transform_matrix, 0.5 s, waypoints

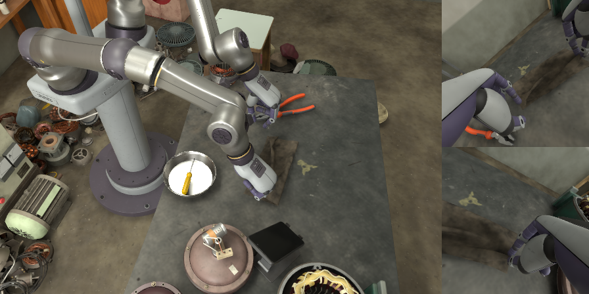R 744 -264 38, -17 7 -98, 98 -11 -18, 0, tips 17 44 137, 23 58 138, 5 33 83, -11 28 75. L 673 -59 74, -4 -5 -100, -100 -5 5, 6, tips 17 -31 137, 24 -71 138, 6 -36 98, -11 -30 88. Camera 876 -725 833, -28 54 -79, 90 44 -1
right matrix: 0.124 0.978 -0.170 0.744 0.991 -0.114 0.066 -0.264 0.045 -0.177 -0.983 0.038; gripper: 0.000; thumb: 0.017 0.044 0.137; index: 0.023 0.058 0.138; middle: 0.005 0.033 0.083; ring: -0.011 0.028 0.075
left matrix: 0.056 -0.998 -0.043 0.673 -0.997 -0.053 -0.055 -0.059 0.052 0.046 -0.998 0.074; gripper: 0.006; thumb: 0.017 -0.031 0.137; index: 0.024 -0.071 0.138; middle: 0.006 -0.036 0.098; ring: -0.011 -0.030 0.088

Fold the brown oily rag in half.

right matrix: 0.132 0.960 -0.248 0.738 0.991 -0.125 0.042 -0.268 0.009 -0.252 -0.968 0.028; thumb: 0.018 0.049 0.135; index: 0.023 0.052 0.136; middle: 0.005 0.033 0.085
left matrix: 0.056 -0.997 -0.043 0.673 -0.997 -0.054 -0.055 -0.059 0.053 0.046 -0.998 0.074; thumb: 0.016 -0.030 0.137; index: 0.025 -0.071 0.138; middle: 0.005 -0.037 0.098; ring: -0.011 -0.031 0.088
